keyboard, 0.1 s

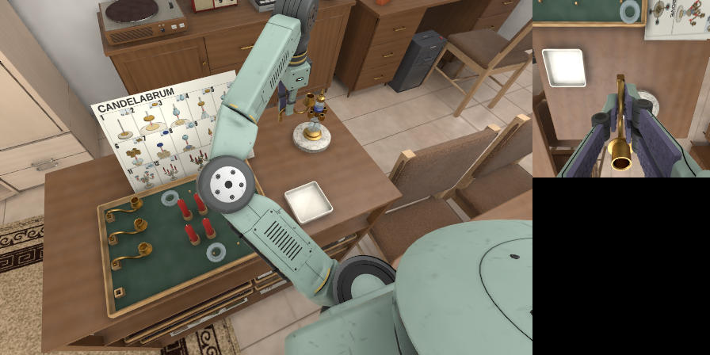R 68 490 554, 2 100 3, -40 -2 92, 7. Base. Camera 763, 1 83 55, 100 -2 0

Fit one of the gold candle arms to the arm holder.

> d16 r5 w16 x3
